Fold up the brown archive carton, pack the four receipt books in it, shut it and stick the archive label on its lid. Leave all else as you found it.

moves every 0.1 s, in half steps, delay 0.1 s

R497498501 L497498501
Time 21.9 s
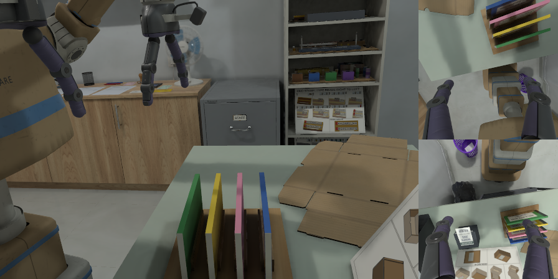C519 R451526338500600500536500593126t500426646i500574647e402456314 L479532410500600500465500406126t500575646i500426647e462460462

B500503500
B500510500
B500519500
B500529501
B500538501
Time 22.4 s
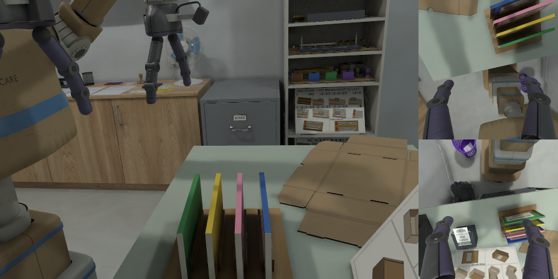C519 R453526342500600500536500593126t500426646i500574647e403456318 L481532415500600500465500406126t500575646i500426647e464460466

B500547501
B500555501
B500561501
B500565501
B499568501
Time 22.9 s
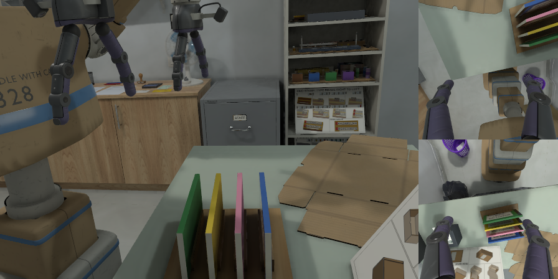C519 R463526368499600500535500594126t500426646i500574647e413456342 L490532441500600500465500406126t500575646i500426647e473460490

B499573502
B500572502
B500573501
B500571501
B500566501
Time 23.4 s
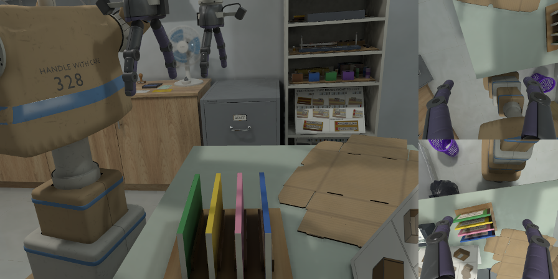C519 R476526403499600500535500594126t500426646i500574647e426456376 L503532476500600500466500406126t500575646i500426647e485460524

B500560502
B499554501
B499547501
B500538501
B500530501
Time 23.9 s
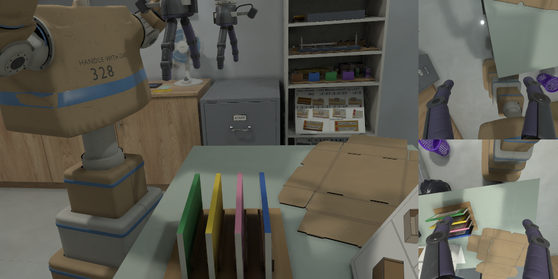C519 R486525431499600500534500594126t500426646i500574647e436456404 L513532504500600500466500406126t500575646i500426647e495460553

B500520500
hold
hold
hold
hold
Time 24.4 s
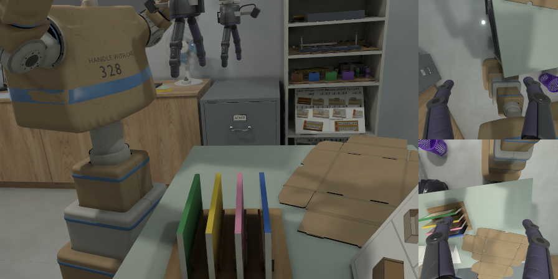C519 R488526437499600500534500594126t500426646i500574647e439456412 L515532510500600500466500406126t500575646i500426647e498460561

hold
hold
hold
hold
L534520491474472514500t500491500i500510500e524524541
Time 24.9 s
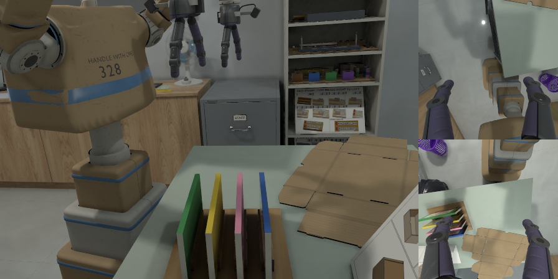C519 R489526437499600500534500594126t500426646i500574647e439456413 L515532510500600500466500406126t500575646i500426647e498460561

L572544484450444530500t500488500i500512500e552562585
L587560489440430542500t500489500i500511500e565598603
L583560493442426546500t500492500i500511500e561624598
L576558496449426550500t500493500i500511500
L573558497455424556500i500511500
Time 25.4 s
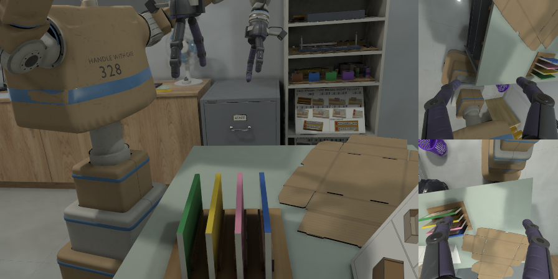C519 R489526437499600500534500594126t500426646i500574647e439456412 L532544505481588456522460411101t500560646i500442647e509477579

L569554496460428560500t500494500i500511500
L568552498461428561500t500494500i500511500
L564554500464428565500t500492500i500511500
L558556502466428568500t500492500i500511500
L557558500468430569500t500492500i500512500
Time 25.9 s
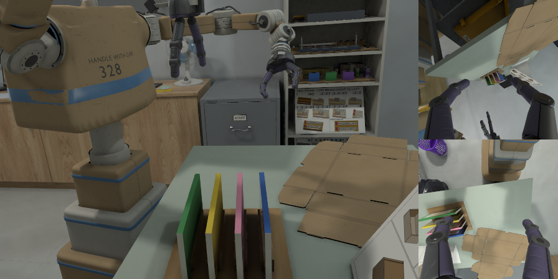C519 R489525437500600500534500594126t500426646i500574647e439456412 L550558504482555419586469460075t500550646i500458647e513507592

L557562500468430572500t500492500i500512500
L555558499468432572500t500492500i500511500
L550552499467434571500t500491500i500506500
L549550501465434573500t500488500i500504500
L548548500465434573500t500488500
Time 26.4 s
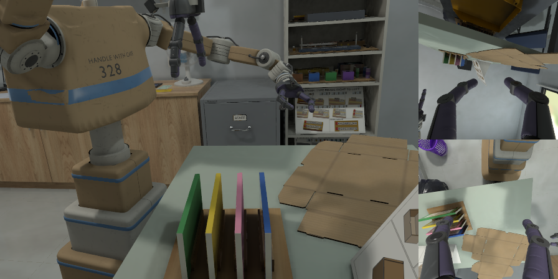C519 R489525437499600500534500594126t500426646i500574647e439456412 L565572503509527404594529517047t500537646i500473647e507533595

L546546498464432572500t500492498i500514496
L543544499462432571500t500496500i500500499
L542542498460432570500t500499500i500498500
L539538494459430569500
L538534493457428563500
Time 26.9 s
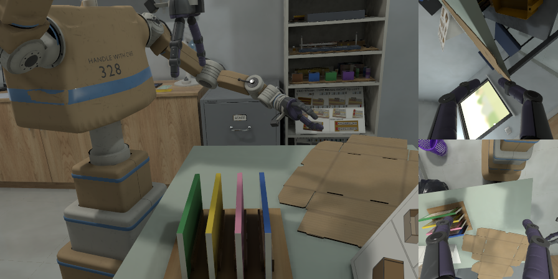C519 R489525437499600500534500594126t500426646i500574647e439456412 L578584503550516415538584539034t500527646i500476646e496555591

L539530491458430559500
L552530486462438549500
L562528480472450537500
L543518485484470521500
L514506492495486508500
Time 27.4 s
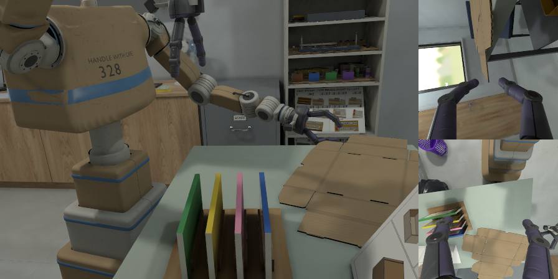C519 R489526437499600500534500594126t500426646i500574647e439456413 L592592500579522443483598514035t500527646i500475646e489566572

hold
L497496501
L501496498
L515496488
L531496477
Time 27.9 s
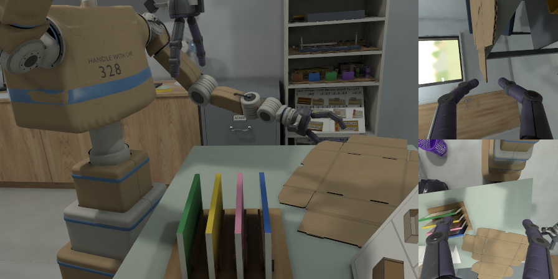C519 R488525437499600500534500594126t500426646i500574647e439456413 L593593500580523445481597513035t500527646i500475646e489566568

L543496470
L540498471
L523496482
L506494494
hold
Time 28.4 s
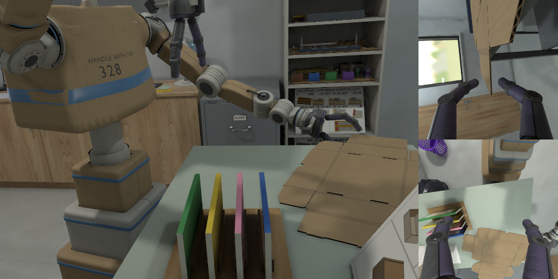C519 R489526437499600500534500594126t500426646i500574647e439456413 L602594494580523445481597513035t500527646i500475646e498555556

hold
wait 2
Lt500495500i500504500
hold
Lt500495500i500504500
Lt500495500i500504500
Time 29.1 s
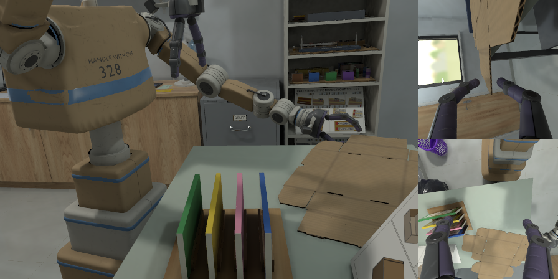C519 R489526437499600500534500594126t500426646i500574647e439456413 L602593494581523445481597513029t500523646i500477646e498555555

Lt500495500i500504500
Lt500495500i500504500
Lt500495500i500504500
Lt500495500i500504500
Lt500495500i500504500
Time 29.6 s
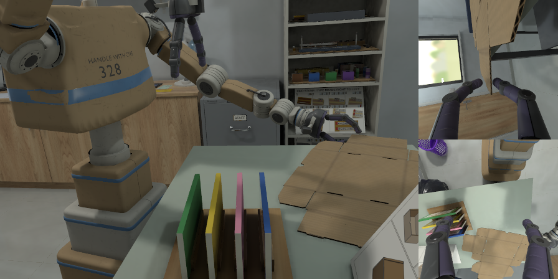C519 R489526437499600500534500594126t500426646i500574647e439456413 L602593494581523445481597513017t500516646i500482646e498555556

Lt500495500i500504500
Lt500495500i500504500
Lt500495500i500504500
Lt500495500i500505500
Li500505500
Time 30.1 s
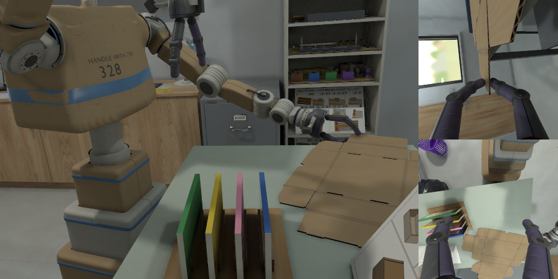C519 R489526437499600500534500594126t500426646i500574647e439456413 L602593494581523445481597513003t500508646i500488646e498555556

Lt500499499i500501499
Lt500487492i500519490
Lt500475484i500535477
Lt500468477i500543466
Lt500470479i500542468
hold
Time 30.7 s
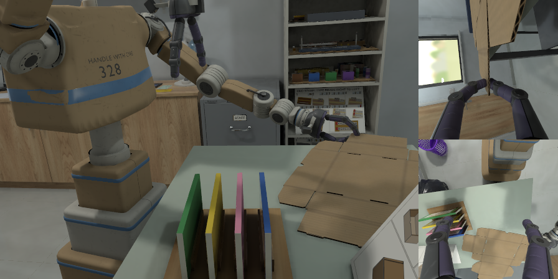C519 R489526437499600500534500594126t500426646i500574647e439456413 L602593494581523445481597513000t500505645i500492645e498555555

Rt500505500i500494500 L497496505i500541469
Rt500512500i500488500 L502496523
Rt500512500i500489500 L507498545
Rt500510499i500491499 L509498556
Rt500505500i500496500 L509498560
Rt500498500i500497500 L507496559
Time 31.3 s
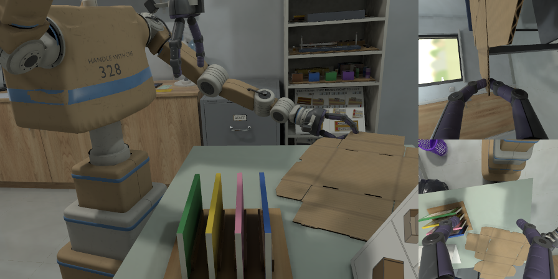C519 R489526437499600500534500594106t500439646i500561647e439456412 L604594501581523445481597513000t500505645i500492645e499556560

Rt500499500i500499500 L506496558
Rt500501500 L500496557
R500502500t500507501i500488501 L493496560
R523518498501494491500t500501500i500499500e507506497 L481496559
R547536497502486485500i500502500e515520488 L471494553500502500500
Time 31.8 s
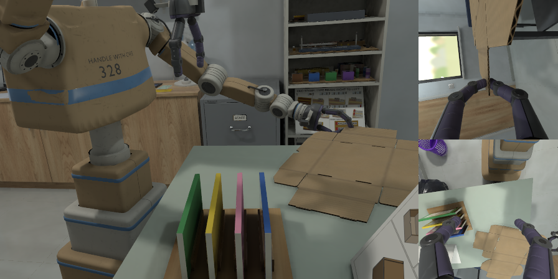C519 R489526437499600500534500594098t500442646i500556647e440456413 L606594516581523445481597513000t500505645i500492645e498557571

R558542492503484481500t500498499 L459496542498506499500
R561544487504486479500 L453498536498510499500
R559544485503486476500 L446498529500512500500
R558544487503488476500 L442498525500510500500e468508558
R557542489502490475500 L433498524500510500500
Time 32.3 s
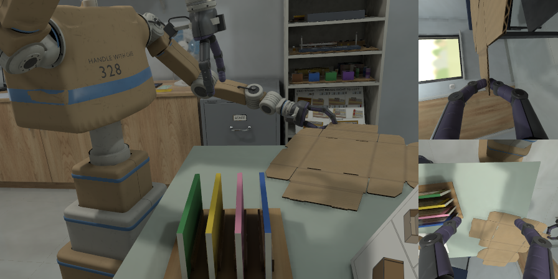C519 R504537435515599503522494597100t500441646i500558647e444462408 L596594527578523441482597514000t500505645i500492645e489563587

R561544489502492475500 L425498525500510500500
R560546491502494475500 L421496523500510500500
R559548493502494475500 L422498519498510499500
R560548491500496474500 L421496516498510499500
R560546488500498474500 L420492513501508498500
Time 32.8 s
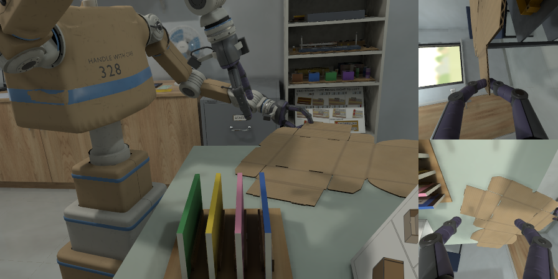C519 R520549433533594506514489598100t500441646i500558647e448472403 L577594533573523436482597515000t500505645i500492645e476565603

R561544489500500474500 L420492513501508498500
R563544490500502474500 L418494514500508500500
R560544491497504475500e525544506 L419498512498508499500
R560544491497504475500e524542511 L418500514498506499500
R560542491496506476500e525548513 L417500511500506500500
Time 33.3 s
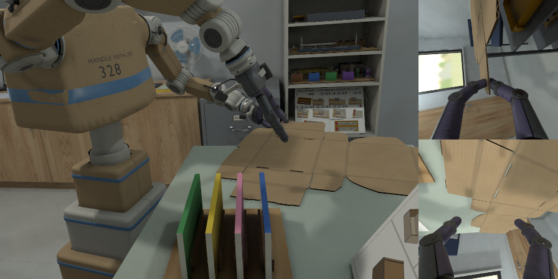C519 R537561430552585505511487599100t500441646i500558647e454484401 L556594537569523431484597516000t500505645i500492645e462563615

R562542488496508476500e529556518 L415498510500508500500
R564544489494510475500 L415498510
R559542490493510477500 L423498513498506499500
R535526494495506485500 L450498508
R511508498
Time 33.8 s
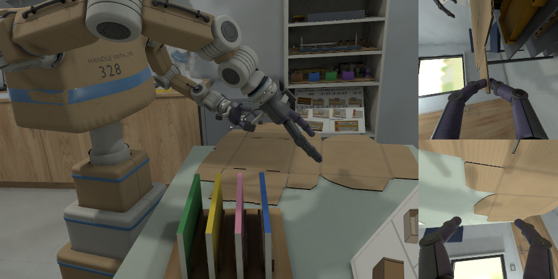C519 R554572427567574498516489598100t500441646i500558647e461497407 L535594541566523428484597516000t500505645i500492645e447557624

L496498500
R498498499
R491500499501502498500 Lt500469478i500540470
R461518499500510500500
R426536498500518500500
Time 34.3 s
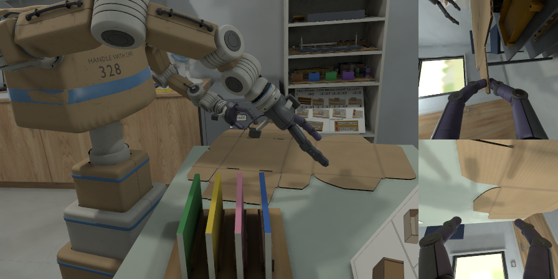C519 R556574427569572496517489598100t500441646i500558647e461499407 L533594541565522428485597516000t500505645i500492645e446556624

R412542494500520500500e487504475
R420540492500518500500
R446540496
R468542501500504500500
R485534502
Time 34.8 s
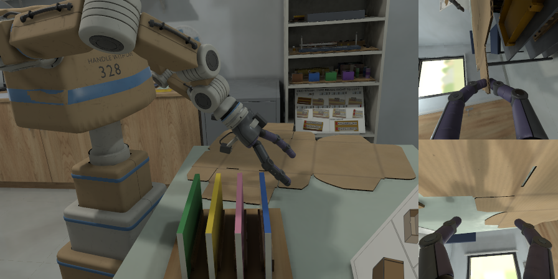C519 R538584426568572487530489595100t500441646i500558647e459501402 L533594541565522428485598516000t500505645i500492645e446557624

R486524503
R483512501
R478504500 L496496500
R473502502501500503500 L487496501501502498500
R469500504503500507500 L477494502503504499500
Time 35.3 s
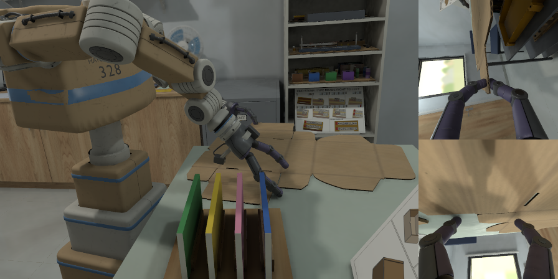C519 R534590426568571486530490595100t500442646i500558647e459504401 L533594541565522428485597516000t500505645i500492645e446556624

R467500503504498509500 L469494504502504501500
R465500504504498509500 L463494505500504500500
R455500507504498512500e495486492 L454496506500506500500
R449500510505498515500e494484494 L442496506500508500500
R444498509506496516500e490480489 L432498506500508500500
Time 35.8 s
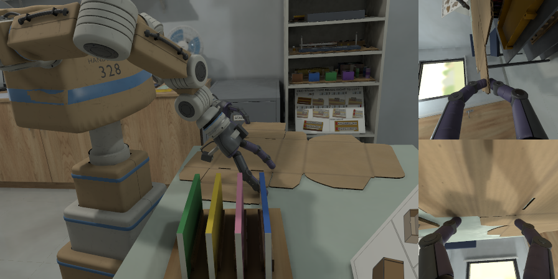C519 R526590428564576488530491595100t500441646i500558647e457502399 L525594543563523426485597517000t500505645i500492645e442552628

R445498508506496516500e490486486 L433500505500508500500
R445498508506498516500e492486490 L436496504500508500500
R444500509505498518500 L435496506500508500500
R442500508505498518500t500501501 L435494506498506499500
R442500508504496517500 L436494507498508499500
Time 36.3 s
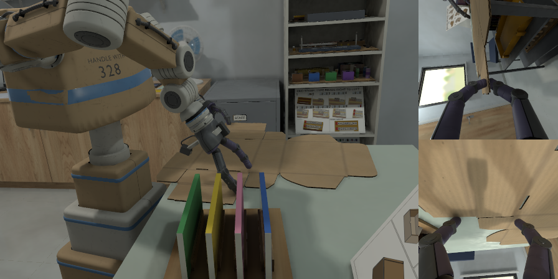C519 R512590431553585492528491596101t500441646i500558647e455497396 L508594544558523422486597518000t500505645i500492645e434545632

R441500507505496515500 L439494506500508500500
R442500506506498516500 L441496507500508500500i500540471
R454502502506500513500 L450498504500506500500
R469504500504498509500t500501500 L467500503
R484504499t500501500 L483500501500502500500
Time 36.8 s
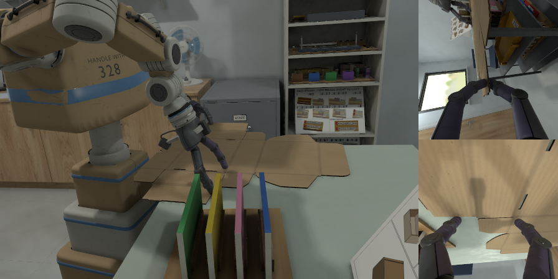C519 R499589432542591496526492596100t500441646i500558647e452495394 L493593546554523419487597519000t500505645i500492645e428537635

hold
R494504498503502502500 L498498499
hold
hold
hold
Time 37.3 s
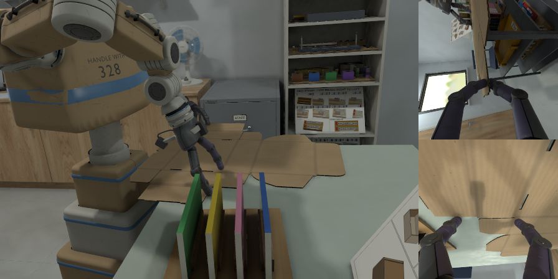C519 R497590432540592496526493596100t500442646i500558647e452494393 L492593547553523418487597519000t500505645i500492645e427537635

hold
L497496498
hold
L497496498
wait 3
Lt500478486i500530482
Rt500499500 Lt500500499i500507499
Lt500547506i500455507
Lt500586489i500416492
Lt500582483i500411482
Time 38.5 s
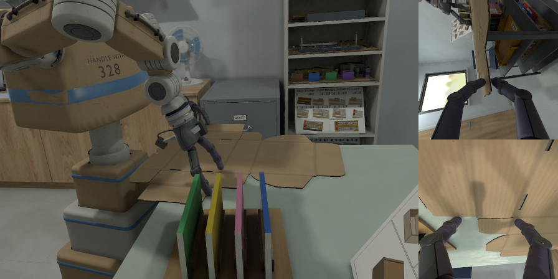C519 R497590432540592496526493596100t500442646i500558647e452494394 L491593546553523418487597519039t500529651i500474651e427537635

Lt500550479i500446479
Lt500521485i500475483
Li500490492
hold
hold
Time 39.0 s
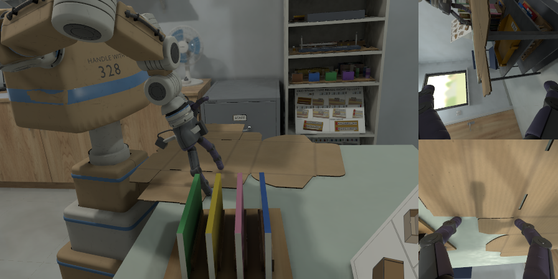C519 R497590432540592496526493596100t500442646i500558647e452494394 L491593546553523418487597519126t500601627i500399629e427537635

R496500500
R496496500e494512487 L498498499e506498499
R498488499e492516483 Le504496498
R498478499e490512482 Le502496494
R498472499e491504487 L497500501e498496492
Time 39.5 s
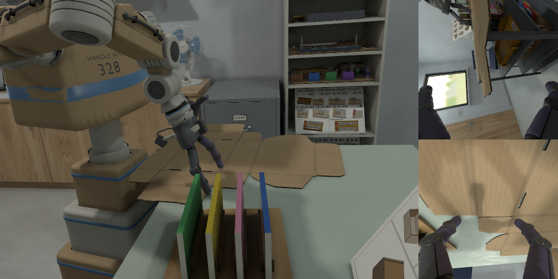C519 R497588432539592497526492596101t500441646i500558647e451496392 L491593546553523418487597519126t500602626i500397628e428536635

R498464499e493498488 Le499494487
R498462499e494492491 Le500492486
R498460499e494488494 Le500490486
R498458499e494486494 Le500490486
R497456501e493484496 Le501488484
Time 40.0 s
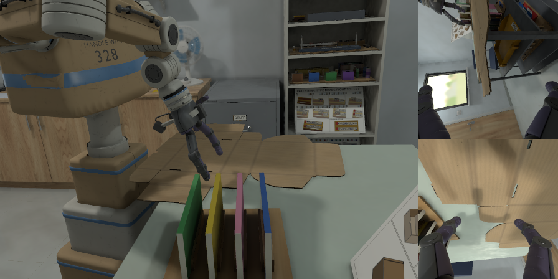C519 R497579432539592497526491596101t500441646i500558647e450495389 L491593546553522418488597519126t500602626i500397628e427534632

R497454501e495482497 Le502486482
R498456499e495480497 Le503486481
R498460499e495482497 Le505486482
R498462499e496484500 Le504486483
R497466498e496488500 L498496499e504486486
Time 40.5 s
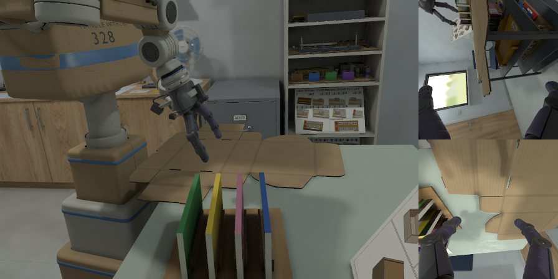C519 R497568432539592497526491596101t500441646i500558647e448490388 L491593546553522418488597519126t500602626i500397628e427531627

R496472500e496492500 Le505488489
R497478501e497498501
R498484499e497506501 L498496499
R498490499e497510498
Re498508499
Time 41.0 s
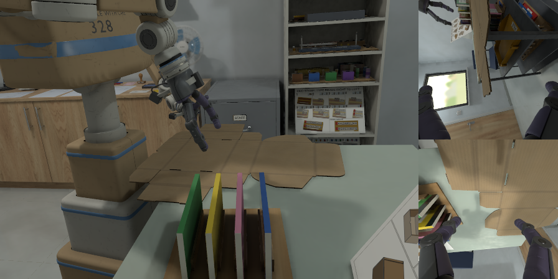C519 R497563432539592497526492596101t500441646i500558647e447488388 L491593546553523418487597519126t500602626i500397628e428528624

hold
hold
hold
R489514536497500501500e530488531 L523488527489488529500
R480532573496500502500e557480567 L549480553477476559500
R475540591494500501500e569472593 L566478568472468574500
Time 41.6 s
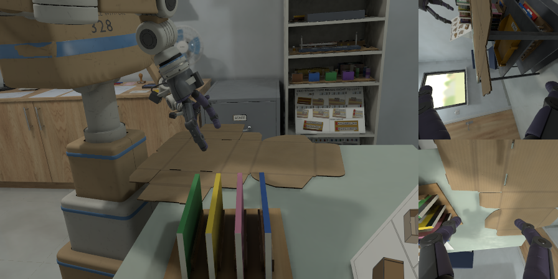C519 R496564435539592497526492596101t500441646i500558647e449489390 L493593548554524419480597516126t500602626i500397628e428527625

R474538590493500503500e564474607 L570480566473468573500
R474534590495500504500e557470619 L580482539476472563500
R475530588495500504500e546474624 L590488512480478554500
R475532584494500501500e532496620 L601490493484480544500
R476536575496500500500 L606492487486482541500
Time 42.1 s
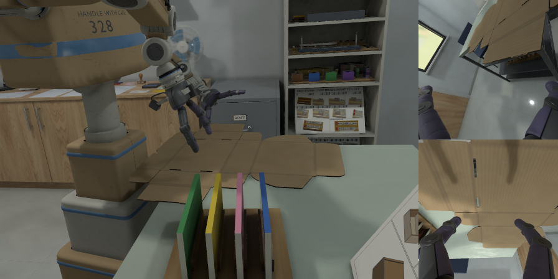C519 R490574458537593492527498596101t500441646i500558647e465482419 L513589560554540425428568485126t500602626i500397628e436523629

R482548548495500490500 L607494481487482539500
R486558517494500480500 L608496479487484539500
R490552501494498475500e491564540 L607498481487484539500
R489540498495498478500e487564527 L609496482487484539500
R491530499496500483500e486558517 L612496481486482541500
